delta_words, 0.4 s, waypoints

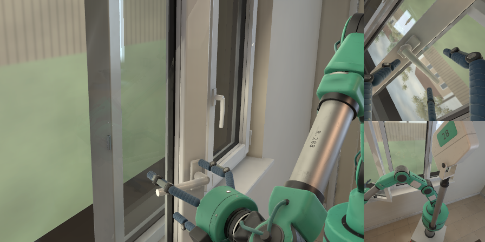R -6 380 846, -56 0 83, 0 100 0, 128. Camera 1752, 0 28 96, 100 -2 0

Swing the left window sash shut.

R up 1 close 38
